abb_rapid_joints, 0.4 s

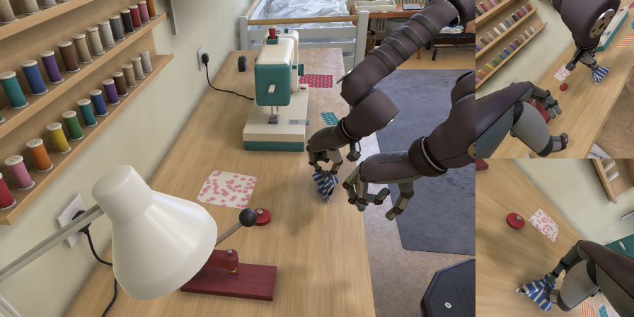R joints -37 54 -19 80 125 -46 -107, 652 3 76, -4 -23 -97, 95 -30 3, 0, tips 15 27 139, 17 41 139, 7 38 65, -9 36 58, -23 36 52. L joints 31 8 30 121 -8 14 -27, 559 260 182, 8 -4 -100, -90 42 -9, 36, tips 15 -16 139, 24 -67 140, 6 -67 140, -9 -32 70, -22 -32 62. Torso joints 462. Camera 677 841 674, 20 -81 -55, -98 -19 -8
T_ROB_R: MoveAbsJ [-37.2,54.2,-19.4,79.8,125.2,-46.2,-106.5], vmax, fine, tool0;
T_ROB_R: g_MoveTo 0.0;
T_ROB_R: Set_thumb [15.1,27.3,138.9];
T_ROB_R: Set_index [16.5,41.5,139.3];
T_ROB_R: Set_middle [7.2,38.1,65.4];
T_ROB_R: Set_ring [-8.9,36.4,57.5];
T_ROB_R: Set_little [-23.4,36.0,52.0];
T_ROB_L: MoveAbsJ [31.0,8.3,30.2,121.1,-8.1,14.2,-27.1], vmax, fine, tool0;
T_ROB_L: g_MoveTo 35.6;
T_ROB_L: Set_thumb [15.1,-16.4,139.5];
T_ROB_L: Set_index [23.8,-66.9,140.3];
T_ROB_L: Set_middle [6.4,-67.1,140.2];
T_ROB_L: Set_ring [-8.8,-31.8,69.8];
T_ROB_L: Set_little [-22.4,-32.0,62.3];
Set_torso [461.7];

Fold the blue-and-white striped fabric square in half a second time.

T_ROB_R: MoveAbsJ [-25.0,52.9,-15.6,81.3,127.3,-32.2,-108.2], vmax, fine, tool0;
T_ROB_R: Set_thumb [15.6,34.4,137.5];
T_ROB_R: Set_index [17.4,35.8,136.6];
T_ROB_R: Set_middle [7.2,37.5,65.8];
T_ROB_R: Set_ring [-8.8,36.4,57.5];
T_ROB_R: Set_little [-23.5,36.0,52.0];
T_ROB_L: MoveAbsJ [31.0,8.3,30.3,121.1,-8.1,14.2,-27.2], vmax, fine, tool0;
T_ROB_L: g_MoveTo 35.7;
T_ROB_L: Set_thumb [15.1,-16.9,139.7];
T_ROB_L: Set_index [23.9,-67.1,140.3];
T_ROB_L: Set_middle [6.4,-67.2,140.3];
T_ROB_L: Set_ring [-8.8,-31.8,69.9];
T_ROB_L: Set_little [-22.4,-32.0,62.4];
